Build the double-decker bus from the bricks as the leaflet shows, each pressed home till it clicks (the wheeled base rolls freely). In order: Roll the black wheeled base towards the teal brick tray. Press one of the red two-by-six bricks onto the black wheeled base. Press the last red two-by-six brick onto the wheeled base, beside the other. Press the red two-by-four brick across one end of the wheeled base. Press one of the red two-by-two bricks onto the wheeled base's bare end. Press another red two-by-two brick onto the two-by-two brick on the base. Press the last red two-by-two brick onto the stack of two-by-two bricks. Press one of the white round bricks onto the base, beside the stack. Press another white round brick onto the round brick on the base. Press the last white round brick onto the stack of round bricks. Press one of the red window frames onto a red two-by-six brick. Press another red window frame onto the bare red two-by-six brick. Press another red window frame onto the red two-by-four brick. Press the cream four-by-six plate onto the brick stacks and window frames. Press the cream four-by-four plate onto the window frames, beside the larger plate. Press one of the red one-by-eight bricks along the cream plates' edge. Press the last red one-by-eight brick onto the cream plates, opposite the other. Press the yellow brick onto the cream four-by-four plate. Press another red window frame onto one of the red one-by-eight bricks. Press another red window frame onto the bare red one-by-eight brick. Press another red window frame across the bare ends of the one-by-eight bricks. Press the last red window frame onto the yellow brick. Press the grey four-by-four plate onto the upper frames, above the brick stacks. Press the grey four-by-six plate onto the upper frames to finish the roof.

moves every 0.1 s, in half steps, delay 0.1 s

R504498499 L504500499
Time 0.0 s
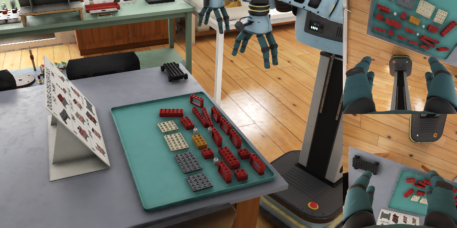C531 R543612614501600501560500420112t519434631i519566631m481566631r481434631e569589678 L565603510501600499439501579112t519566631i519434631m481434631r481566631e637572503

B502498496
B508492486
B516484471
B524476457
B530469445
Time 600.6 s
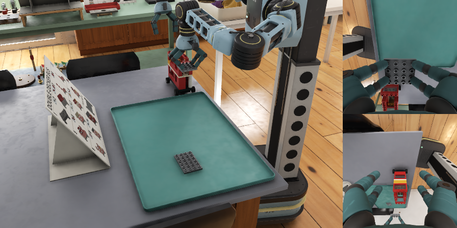C531 R492633668509594469596500529080t519452631i519548631m481548631r481452631e546604728 L514636570501600500405501468041t519529614i519471614m481471614r481529613e559597506

L494482635
L494490635
L494498629
L497516608
L498532582
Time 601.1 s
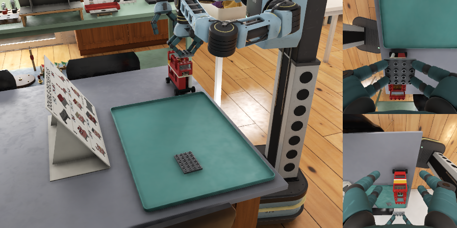C531 R492633669509594468596500529080t519452631i519548631m481548631r481452631e546604728 L512634597501600500405501469041t519529614i519471614m481471614r481529613e542594525

L500542548
L501542522502500501500
L502530505
hold
hold
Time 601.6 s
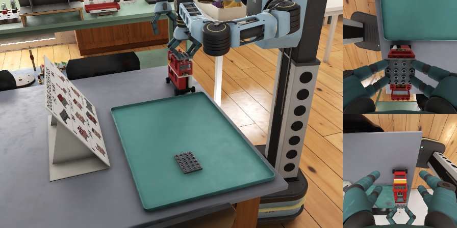C531 R492633668509594468596500529080t519452631i519548631m481548631r481452631e546604728 L512641606501600501405501469041t519529614i519471614m481471614r481529613e538597534

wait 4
L503500497
L502500495
hold
L502500495
hold
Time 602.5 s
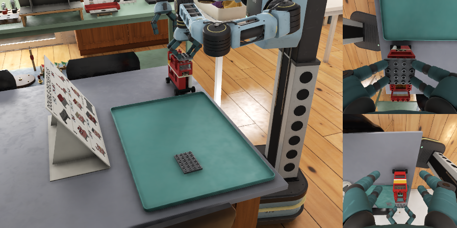C531 R492633669509594468596500529080t519452631i519548631m481548631r481452631e546604728 L512642606501600501405501469041t519529614i519471614m481471614r481529613e538597534

hold
hold
L500502500
L497506501
L497508501
L500510500
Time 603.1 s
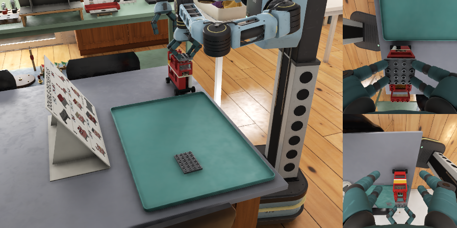C531 R492633669509594468596500529080t519452631i519548631m481548631r481452631e546604728 L512642606501600501405501469041t519529614i519471614m481471614r481529613e538598534

hold
L502506496
L502502496
hold
hold
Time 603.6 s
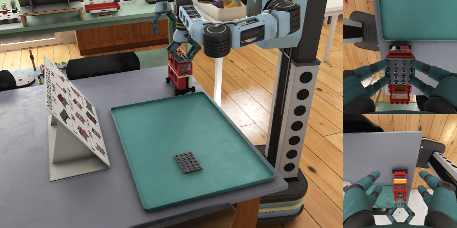C531 R492633669509594468596500529080t519452631i519548631m481548631r481452631e546604728 L512644606501600501405501469041t519529614i519471614m481471614r481529613e538598534

L502498501
L501498503
Lt500496499i500509496m500509496
hold
L501500498
hold
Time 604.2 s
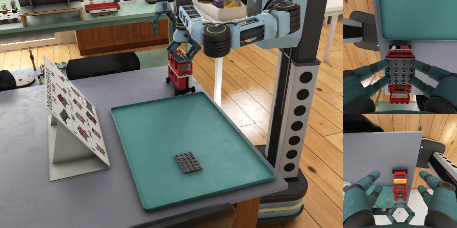C531 R492633669509594468596500529080t519452631i519548631m481548631r481452631e546604728 L511644606501600501405501469041t519529614i519471614m481471614r481529613e538598534

hold
hold
L503500499
hold
hold
hold
L503500497
hold
hold
L502500496
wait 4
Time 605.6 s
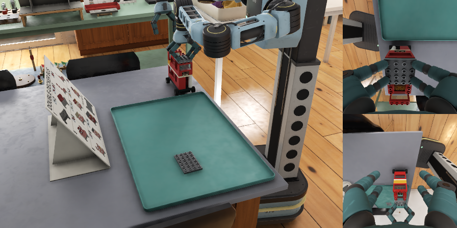C531 R492633669509594468596500529080t519452631i519548631m481548631r481452631e546604728 L511644606501600501405501469041t519529614i519472613m481471613r481529613e538598534

hold
L503500499
hold
L503502497
L503502497
hold
L503502497
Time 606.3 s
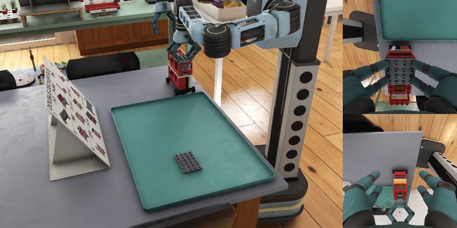C531 R492633669509594468596500529080t519452631i519548631m481548631r481452631e546604728 L511644606501600501405501469041t519529614i519472613m481472613r481529613e538599534

hold
hold
hold
hold
L503506499
L503512499
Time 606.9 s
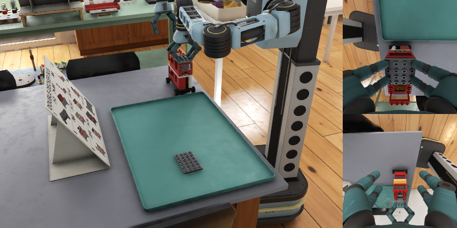C531 R492633669509594468596500529080t519452631i519548631m481548631r481452631e546604728 L511644605501600501405501469041t519529614i519472613m481472613r481529613e538599533

L503516499
L503518499
hold
L503516497i500507498m500508498
L503516497
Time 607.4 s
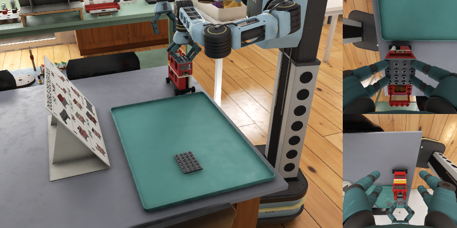C531 R492633669509594468596500529080t519452631i519548631m481548631r481452631e546604728 L511645606501600501405501469041t519529614i519472613m481472613r481529613e538599533

L503518497
hold
L503520497
hold
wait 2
L501502498
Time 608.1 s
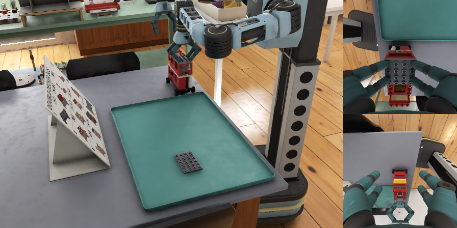C531 R492633669509594468596500529080t519452631i519548631m481548631r481452631e546604728 L511645606500600501405500469041t519529613i519472613m481472613r481529613e538599533

L502504496
L502502496
L503498497t500496499i500506499m500506499r500493498
L503496497t500499499i500502499m500502499r500498499
Lt500502501i500498501m500498501r500502501
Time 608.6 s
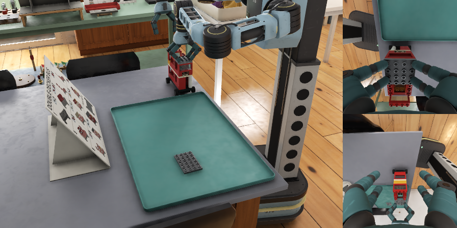C531 R492633669509594468596500529080t519452631i519548631m481548631r481452631e546604728 L511645605501600501405501469041t519529614i519471613m481471613r481529613e538599533

L503492499t500503502i500497502m500497502r500503502
L503490499
hold
hold
hold
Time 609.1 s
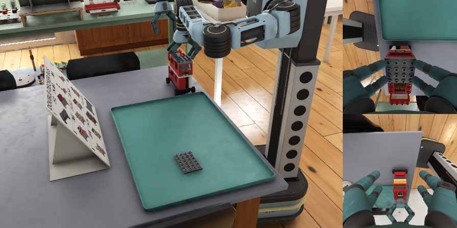C531 R492633669509594468596500529080t519452631i519548631m481548631r481452631e546604728 L511644605501600501405501469047t519532615i519469615m481469615r481531615e538598533

hold
L503480499
L503460493
L504448462
L505454426
L502476393
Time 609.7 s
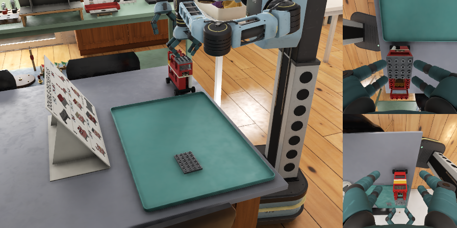C531 R492633669509594468596500529080t519452631i519548631m481548631r481452631e546604728 L512638603501600501405501469047t519532615i519469615m481469615r481531615e538596532

L501500377
L499518370
L498524369
L498526369498498499500
L500526368
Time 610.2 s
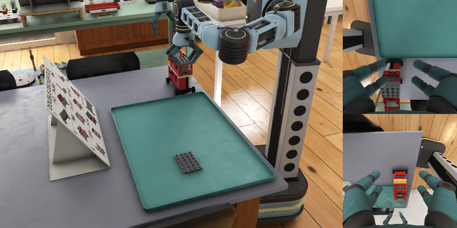C531 R492633668509594468596500529080t519452631i519548631m481548631r481452631e546604728 L511639579501600502405501469047t519532615i519469615m481469615r481531615e549596515

L500528368
L498528368
L497526371
L499526372
L500524375497498501500
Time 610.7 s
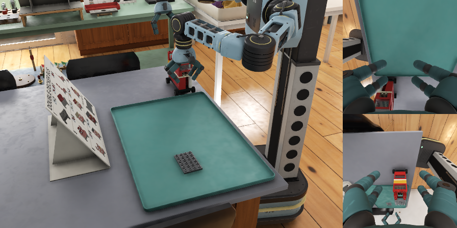C531 R492633668509594468596500529080t519452631i519548631m481548631r481452631e546604728 L510645552501600502405501468047t519532615i519469615m481469615r481531615e566597501

L500524375
L498526374
L499526372
L499526370500498500500
L501524371
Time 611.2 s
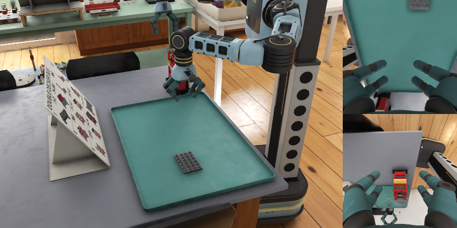C531 R492633668509594468596500529080t519452631i519548631m481548631r481452631e546604728 L509650527501600501405501468047t519532615i519469615m481469615r481531615e579596495

L501524371
L499524370497498501500
L499524370
L501524371
L501532376497498501500
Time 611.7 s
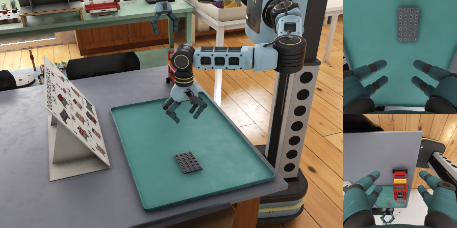C531 R492633668509594468596500529080t519452631i519548631m481548631r481452631e546604728 L509655501501600502406502467047t519532615i519469615m481469615r481531615e585595493

L502544384
L502558413e485508504
L502566446
L503560475
L503548493
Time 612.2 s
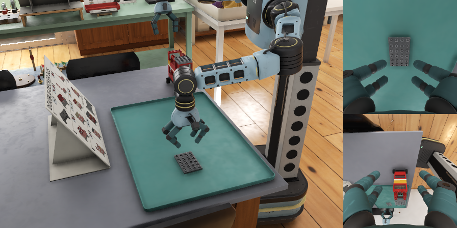C531 R492633668509594469596500529080t519452631i519548631m481548631r481452631e546604728 L509666481501600501406502466047t519532615i519469615m481469615r481531615e584597493

L503528499
hold
hold
hold
hold
hold
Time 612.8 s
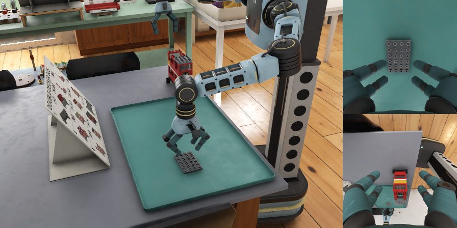C531 R492633668509594469596500529080t519452631i519548631m481548631r481452631e546604728 L509671481501600501406501466047t519532615i519469615m481469615r481531615e583598494

hold
L503498503
L502498505
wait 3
L502504501
L502512501
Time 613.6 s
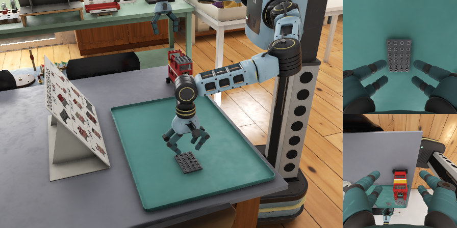C531 R492633668509594469596500529080t519452631i519548631m481548631r481452631e546604728 L509671481501600501406501466047t519532615i519469615m481469615r481531615e583598494

L504522502
L504528502
L504532502499498502500
L505534502
L505532502
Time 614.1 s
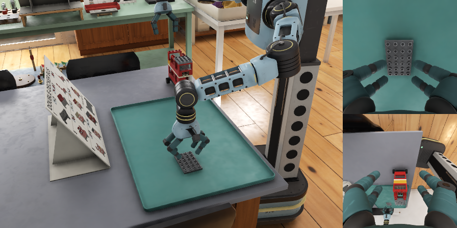C531 R492633668509594469596500529080t519452631i519548631m481548631r481452631e546604728 L510676481501600501406501465047t519532615i519469615m481469615r481531615e583599494

L504526502
L502520501
L502514501
hold
hold
